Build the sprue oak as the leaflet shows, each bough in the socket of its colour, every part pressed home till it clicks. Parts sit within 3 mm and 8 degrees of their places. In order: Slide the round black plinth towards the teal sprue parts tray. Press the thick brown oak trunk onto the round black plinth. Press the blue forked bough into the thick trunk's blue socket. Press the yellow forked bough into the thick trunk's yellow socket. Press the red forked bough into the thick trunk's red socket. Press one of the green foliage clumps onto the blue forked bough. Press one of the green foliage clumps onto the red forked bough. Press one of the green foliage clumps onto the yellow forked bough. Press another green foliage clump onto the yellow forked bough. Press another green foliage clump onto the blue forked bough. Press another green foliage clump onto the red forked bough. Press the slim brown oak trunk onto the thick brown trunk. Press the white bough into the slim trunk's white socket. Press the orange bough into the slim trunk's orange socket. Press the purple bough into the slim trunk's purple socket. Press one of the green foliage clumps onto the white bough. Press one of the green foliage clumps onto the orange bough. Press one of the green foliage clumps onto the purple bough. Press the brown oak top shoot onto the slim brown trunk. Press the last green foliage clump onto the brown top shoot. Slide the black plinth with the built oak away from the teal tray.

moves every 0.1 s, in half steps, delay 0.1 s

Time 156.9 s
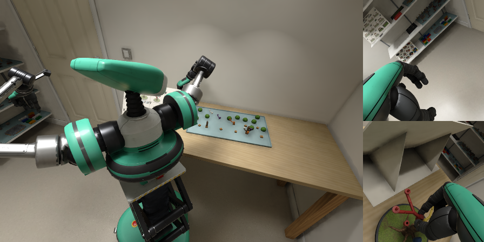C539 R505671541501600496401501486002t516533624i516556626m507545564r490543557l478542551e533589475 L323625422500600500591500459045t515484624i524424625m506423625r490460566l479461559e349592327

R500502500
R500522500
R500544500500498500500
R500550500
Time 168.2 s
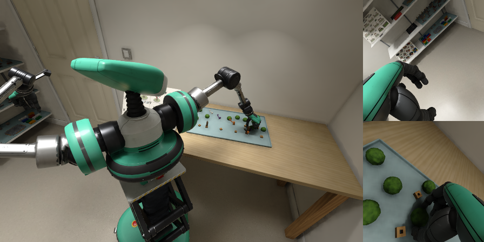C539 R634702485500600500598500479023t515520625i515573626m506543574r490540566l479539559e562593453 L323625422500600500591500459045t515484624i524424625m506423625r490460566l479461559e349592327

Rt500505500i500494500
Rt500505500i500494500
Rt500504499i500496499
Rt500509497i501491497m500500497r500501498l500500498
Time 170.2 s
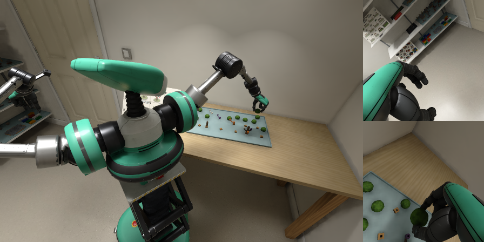C539 R634664485500600500598500479018t515523625i515569626m507544565r490543558l478541553e555572440 L323625422500600500591500459045t515484624i524424625m506423625r490460566l479461559e349592327

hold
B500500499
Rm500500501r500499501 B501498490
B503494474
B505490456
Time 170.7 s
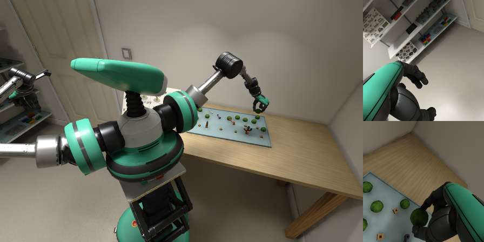C539 R636663482500600501597500478018t515523625i515569626m507544566r490542558l478541553e558572438 L323626424500600500590500457045t515484624i524424625m506423625r490460566l479461559e348592332

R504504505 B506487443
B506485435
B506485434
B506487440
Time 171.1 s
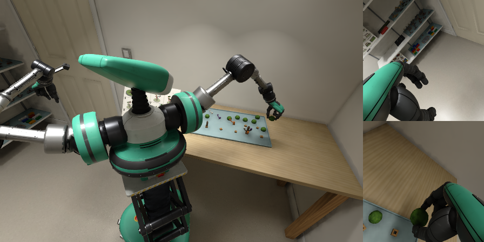C539 R656664458500600500592500462018t515523625i515569626m507544566r490542559l478541553e571572426 L337626452500600500582500443045t515484624i524424625m506423625r490460566l479461559e346592358

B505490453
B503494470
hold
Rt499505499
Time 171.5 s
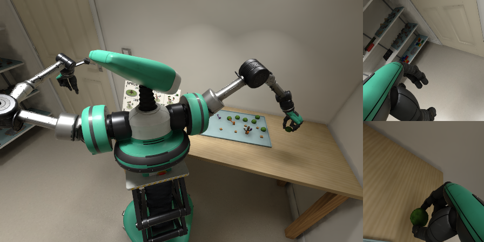C539 R666664438500600500587500451018t515523625i515569626m507544566r490542559l478541553e577572419 L350625470499600499575500434045t515484624i524424625m506423625r490460566l479461559e347592372

hold
Rt500505499
hold
hold
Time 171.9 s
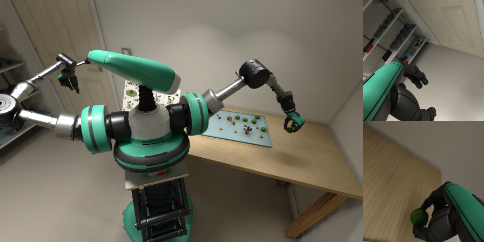C539 R666664438500600501587500451018t514523624i515569626m507544566r490542559l478541553e577572419 L349625470500600500575500434045t515484624i524424625m506423625r490460566l479461559e347592372

hold
hold
R468500517500492500500
R434500536500482500500
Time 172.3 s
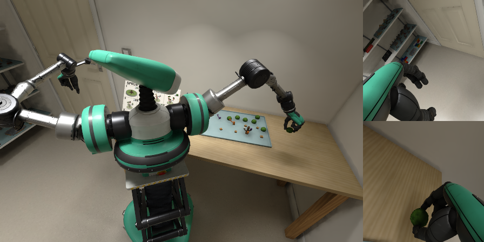C539 R666664438500600500588500452018t515523624i515569626m507544566r490542559l478541553e576571419 L349625470500600500575500434045t515484624i524424625m506423625r490460566l479461559e347592371

R405498554500474500500
R393500561500470500500e445452510
R397502557500470503500e476472456
R414502549500472503500e514500401
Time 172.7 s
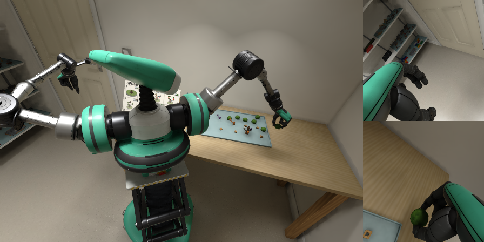C539 R649664448501600500594499466018t515523624i515569626m507544566r490542559l478541553e568563422 L349625470499600500575500434045t515484624i524424625m506423625r490460566l479461559e347592371

R426500545501474502500e531520387
R417502552502470499500e527528411
R398506564500466500500e524530436
R388506572500462500500e531542445
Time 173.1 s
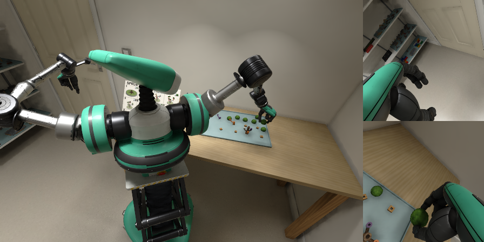C539 R631664458500600500599500486018t515523624i515569626m507544566r490542559l478541553e571564403 L349625469499600500575500434045t515484624i524424625m506423625r490460566l479461559e347592371

R388504574500460503500e544562453
R389502576501458502500e546562474
R392502576501458502500e533542507
R392502579500458500500e524524534
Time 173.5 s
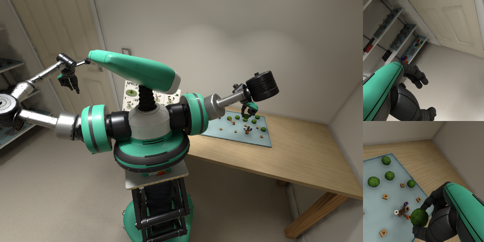C539 R608665473500600500599500514018t515523624i515569626m507544566r490542559l478541553e578575394 L349626470500600500575500434045t515484624i524424625m506423625r490460566l479461559e347592371

R391504582498458501500e524522550
R391502585501456502500e526530556
R394502585501456502500
R398504587501458502500
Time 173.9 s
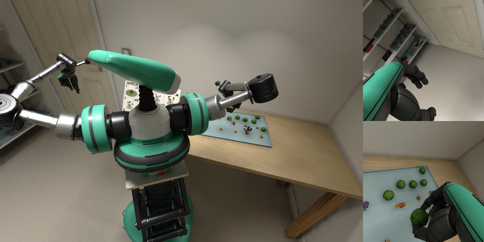C539 R586665489501600500590499543018t515523624i515569626m507544566r490542559l478541553e584580404 L349625470500600500575500434045t515484624i524424625m506423625r490460566l479461559e347592371

R405504589500458500500
R406506594501458502500
R407504598501458502500
R411504600501460502500
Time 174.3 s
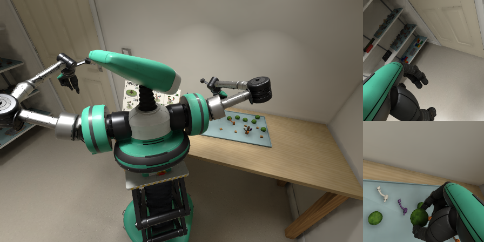C539 R566666508501600500573500568018t515523624i515569626m507544566r490542559l478541553e589592420 L349625470499600500575500434045t515484624i524424625m506423625r490460566l479461559e347592371

R416504601501460502500
R421506600501462502500e478678588
R418506599503464500500e447660595
R413502603502464499500e425622596
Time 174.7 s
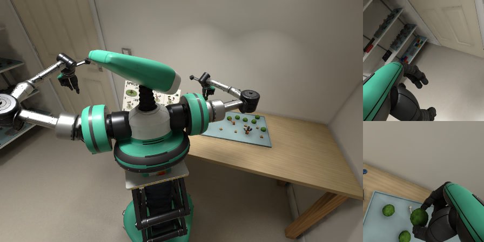C539 R548667528499600499552501586018t515523624i515569626m507544566r490542559l478541553e588621439 L349625470499600500575500434045t515484624i524424625m506423625r490460566l479461559e347592371

R413504603502464499500
R421508594502468499500
R433508580504474499500
R456516554504482499500
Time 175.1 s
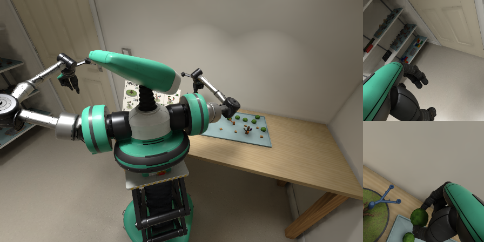C539 R531668548500600499529501596018t515523624i515569626m507544566r490542559l478541553e572641457 L349626470499600500575500434045t515484624i524424625m506423625r490460566l479461559e347592371

R478526530503488500500
R494522512
R498512504
hold
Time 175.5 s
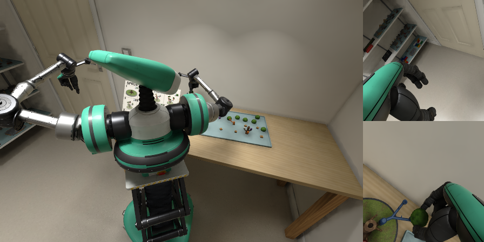C539 R524672556500600500520500598018t515523624i515569626m507544566r490542559l478541553e565643462 L349625470499600500575500434045t515484624i524424625m506423625r490460566l479461559e347592371

hold
hold
hold
R502498499
R504498499
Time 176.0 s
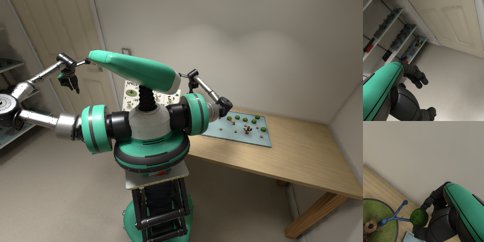C539 R524672556500600500520500598018t515523624i515569626m507544566r490542559l478541553e565644462 L349625470500600500575500434045t515484624i524424625m506423625r490460566l479461559e347592371

hold
hold
hold
R497500500t501509498i501491497
R494502502t502514497i502486496m500500499r500501499
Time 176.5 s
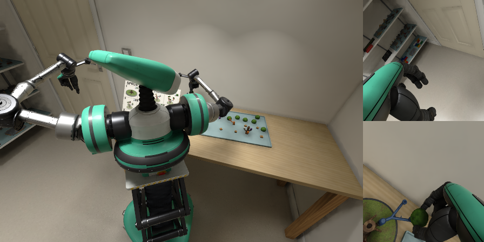C539 R525672556500600500520500598018t515523624i515568625m507544566r490542559l478541553e566643462 L349625470500600500575500434045t515484624i524424625m506423625r490460566l479461559e347592371

R492506503498500501500i502486496m500500498r500501498l501500499
R497508502t501515497m500501498l500501498
R500510500m500501498r500501498
R502510499
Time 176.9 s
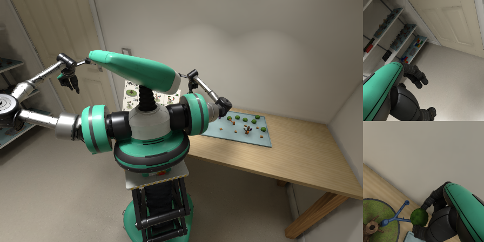C539 R524674557499600500520501598018t515523624i515568625m507545564r490543557l478542551e565644462 L349626470500600500575500434045t515484624i524424625m506423625r490460566l479461559e347592371

R499510498
R499510498
R500510500
R500510500
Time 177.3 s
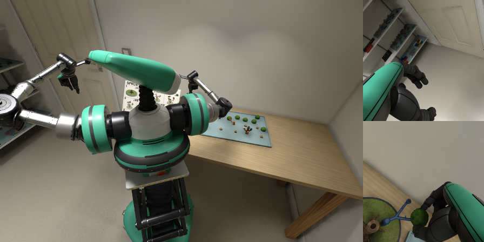C539 R524676557499600500520501598018t515523624i515568625m507545563r490543556l478542551e565645462 L349625470500600500575500434045t515484624i524424625m506423625r490460566l479461559e347592371

R500508500
R499508498
hold
hold
R500502500
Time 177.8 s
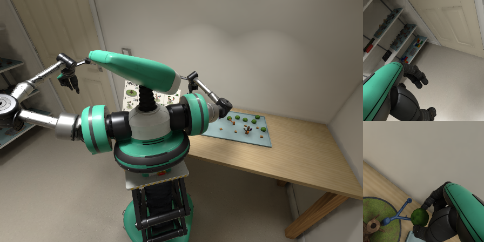C539 R524677557499600500520500598018t515524624i515568625m507545563r490543556l478542551e565645462 L349625470500600500575500434045t515484624i524424625m506423625r490460566l479461559e347592371

R500498500
R500498500
hold
hold
R500498500
R500496500
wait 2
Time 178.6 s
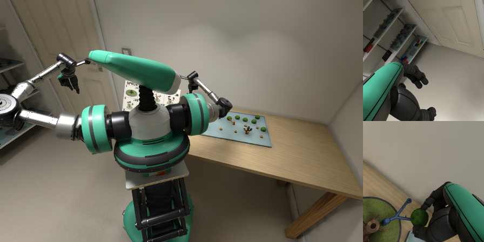C539 R524676557499600500520500598019t515522625i515568625m507545563r490543556l478542551e565645462 L349625470500600500575500434045t515484624i524424625m506423625r490460566l479461559e347592371

hold
R500498500t501508499i501493499
Rt500501500i500499500
R499500498t500499500i500501500
R499496498t500499500i500502500
R499480498t500498500i500502500
R500464497500504500500t500497500i500502500
R501462489500528500500t500494500i500506500m500499504r500498503l501498502
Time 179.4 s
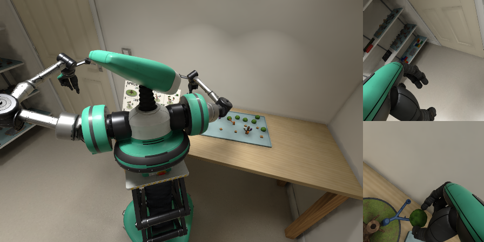C539 R524673556499600500521500598023t514520625i515571625m507545563r490543556l478542551e565644462 L349625470500600500575500434045t515484624i524424625m506423625r490460566l479461559e347592371

R502472476499556498500t500496500m500500506r500499503l500499503
R501484466499572498500m500500506r500498506l501498505e478494520
R502494463500576500500i500502500m500500506r500500504l500499504e482480522
R503498465500576500500m500499505r500500502l500500502e483470524
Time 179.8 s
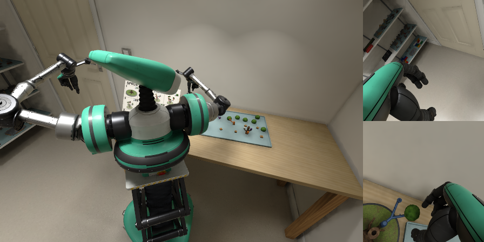C539 R524669551499600500561501579029t514516625i515577625m507545570r490541562l478539556e562642466 L349625470500600500575500434045t515484624i524424625m506423625r490460566l479461559e347592371

R503500465499574498500t501500500r500500502l500500502e480468526
R503502468499568498500e478472524
R501504472497560500500r500500502e479470522
R499504473497558500500r500500502l501500501e486442521
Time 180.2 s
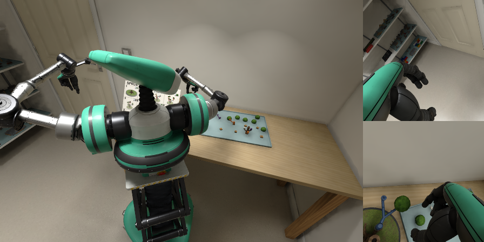C539 R525669545499600501589500546029t515516625i515577625m507544574r490541564l478539558e559637469 L349626470499600500575500434045t515484624i524424625m506423625r490460566l479461559e347592371

R501504472497560500500l501500501e488412524
R507502469499564498500r500499501e486408521
R509502470500570500500r500499501l500500501e478420517
R509502470498574501500e474430512
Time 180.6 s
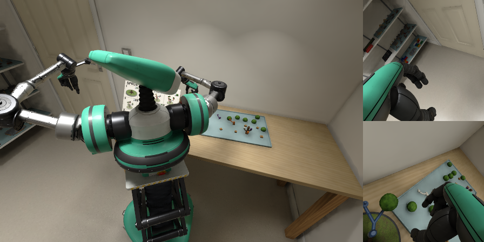C539 R525670538500600501600500498029t515516625i515577625m507544574r490540566l479539559e555619474 L349625470499600500575500434045t515484624i524424625m506423625r490460566l479461559e347592371

R509504470498576501500e471444512
R512504470497576500500e475462510
R513504472497576500500e481472505
R513504472498574501500e490482503
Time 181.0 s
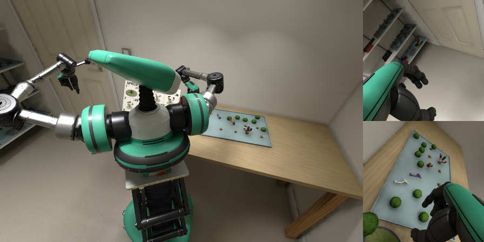C539 R528671532500600501585500447029t515516625i515577625m507544574r490540566l479539560e551610476 L349626470500600500575500434045t515484624i524424625m506423625r490460566l479461559e347592371

R516504472500574500500e497486500
R518506474498574501500e506496495
R520504477498576501500e514506495
R523506477498576501500e524510489
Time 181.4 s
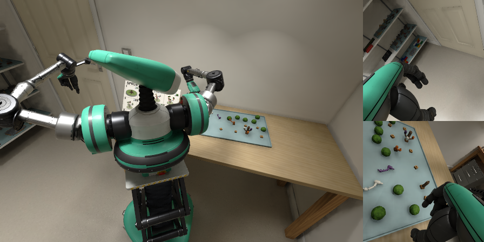C539 R531672527500600501546500411029t515516625i515577625m507544574r490540566l479539560e552609475 L349625470500600500575500434045t515484624i524424625m506423625r490460566l479461559e347592371

R525504480498574501500
R526504482500574500500
R526504485500574500500
R527504486500574500500
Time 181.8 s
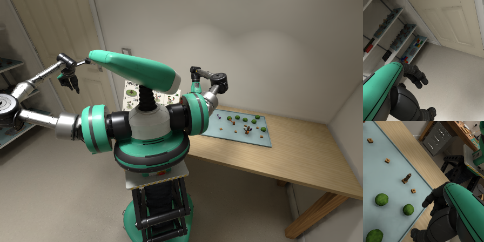C539 R535673523501600500502500400029t515516625i515577625m507544574r490540566l479539560e556610473 L349626470500600500575500434045t515484624i524424625m506423625r490460566l479461559e347592371

R529504488501574502500
R529504488501574502500
R530504489500574503500
R530506489498574501500
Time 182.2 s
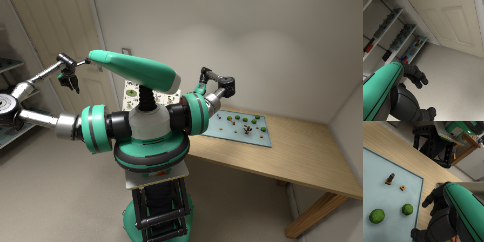C539 R541674521501600500451501413029t515516625i515577625m507544574r490540566l479539560e566613467 L349625470500600500575500434045t515484624i524424625m506423625r490460566l479461559e347592371

R530508489500574500500
R528508491500574500500
R528512491501574502500
R527516492501574502500
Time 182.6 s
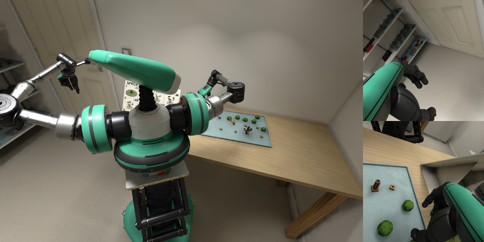C539 R547676519501600500413500450029t515516625i515577625m507544574r490540566l479539560e577615456 L349625470500600500575500434045t515484624i524424625m506423625r490460566l479461559e347592371

R525518490501574502500
R524520492500574500500
R521526491500574500500
R518528494501574502500
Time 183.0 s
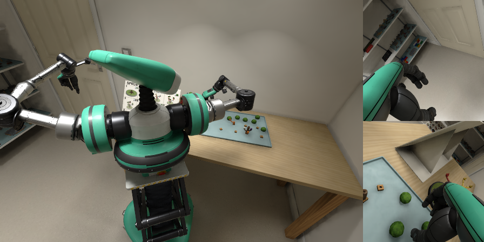C539 R552680518500600500400500501029t515516625i515577625m507544574r490540566l479539560e586618442 L349625470500600500575500434045t515484624i524424625m506423625r490460566l479461559e347592371

R515532493501574502500
R514532495502574499500e517520434
R509536495502574499500e513522439
R506538498502572499500e512510447
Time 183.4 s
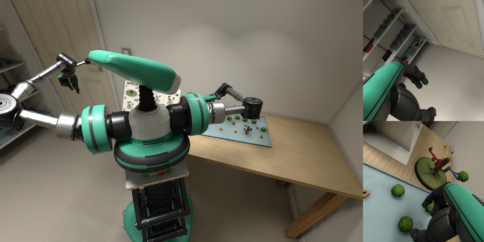C539 R555686517501600500414501551029t515516625i515577625m507544574r490540566l479539560e592621428 L349626470500600500575500434045t515484624i524424625m506423625r490460566l479461559e347592371

R504538499500566500500
R503538498500554500500
R500524500501532502500
hold
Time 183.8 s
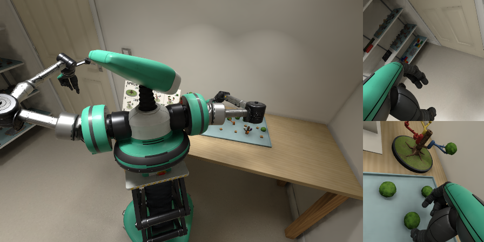C539 R556694516500600500443500582029t515516625i515577625m507544574r490540566l479539560e593622421 L349625470500600500575500434045t515484624i524424625m506423625r490460566l479461559e347592371

R500500500502502499500
hold
hold
R502512499t500498500i501502500
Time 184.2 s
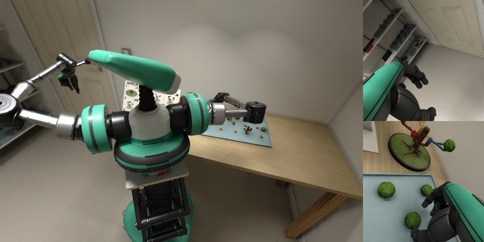C539 R556694517500600501445500584029t515516625i515577625m507544574r490540566l479539560e593622420 L349625470500600500575500434045t515484624i524424625m506423625r490460566l479461559e347592371

R503526498498502501500t500497500i501503500
R503532498i500502500
R502528499
R500520500
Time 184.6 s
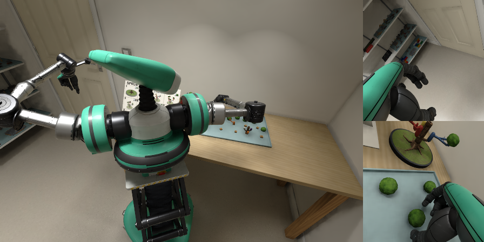C539 R556699516500600500446500584033t515514625i515580625m507544574r490540566l479539560e593622421 L349625470500600500575500434045t515484624i524424625m506423625r490460566l479461559e347592371

R500514500
hold
R500502500
hold
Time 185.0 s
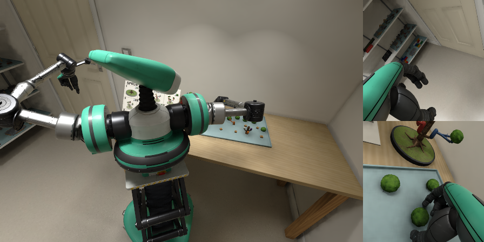C539 R556702516500600500446500584033t515513625i515580625m507544574r490540566l479539560e593622423 L349625470500600500575500434045t515484624i524424625m506423625r490460566l479461559e347592371

hold
Rt500506500i500495500
hold
Ri500495500
Rt500505500i500495500
Rt500505500i500495500
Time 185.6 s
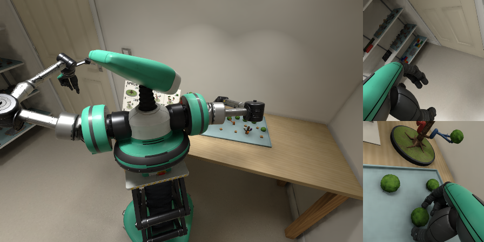C539 R556702516500600500446500584025t515519625i515574625m507544574r490540566l479539560e593622423 L349625470500600500575500434045t515484624i524424625m506423625r490460566l479461559e347592371

Rt500505500i500495500
Rt500505500i500494500
Rt500503499i500496499
Rt500509498i501492498m500500499r500500498l500500498
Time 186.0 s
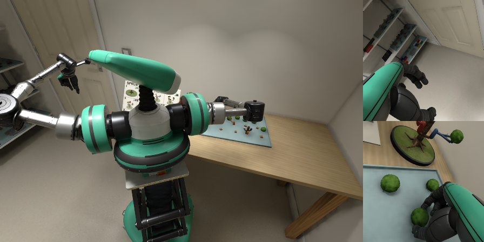C539 R556702516500600500446500584019t515523625i515571626m507544574r490540566l479539560e593622423 L349625470500600500575500434045t515484624i524424625m506423625r490460566l479461559e347592371

Rt501514496i502487496m500500497r500500497
Rt501515496i502486496r500500497l501500497
Rt501515496i502485496m500500497r500500497
Ri502486497m500500497r500500497l501501498
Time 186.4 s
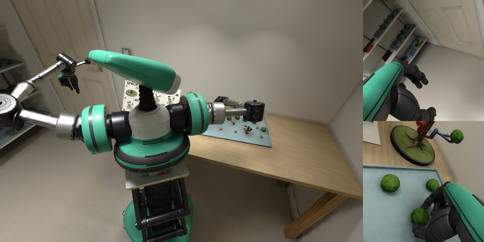C539 R556702516500600500446500584017t515524624i515569625m507544571r490540563l479539557e593622423 L349625470500600500575500434045t515484624i524424625m506423625r490460566l479461559e347592371

Rm500500497r500500497l500500498
Rm500500497r500500497l500500498
R500488500t500512497i501488497m500500497l500500498
R500470500t500510498i501489498m500500497r500501497l500501498
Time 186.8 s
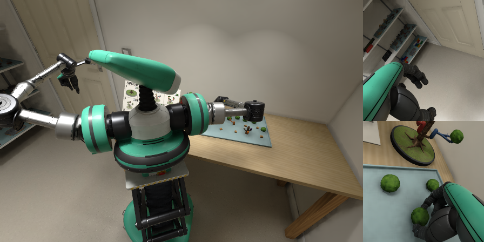C539 R556702516500600500446500584017t516525624i515570625m507544567r490540560l479540554e593622423 L349625470500600500575500434045t515484624i524424625m506423625r490460566l479461559e347592371

R484448505500490500500t500508498i501490498m500500497l500501498
R454432513500474500500t500507499i501491499m500501498l500501498
R422424523500456500500i501492499r499501499l500501499
R399426530500444500500t500507499r499502500
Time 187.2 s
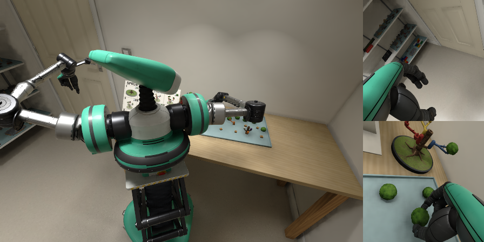C539 R550691518500600500436500577018t515524624i515570626m507545564r490541557l478541552e593621425 L349625470499600500575500434045t515484624i524424625m506423625r490460566l479461559e347592371

R386430536500438500500m500500501
R380430538500438500500t500507499i501493499l500500501
R387434534500442500500r500500501
R399444530500450500500m500500501l501499501e450472589
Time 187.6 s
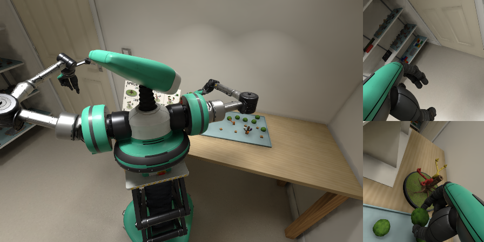C539 R530678524500600500412500548019t515523624i515570626m507545564r490542557l478542552e588619440 L349625470499600500575500434045t515484624i524424625m506423625r490460566l479461559e347592371

R422466523498464501500
R451494515500478500500
R475514507500488500500
hold
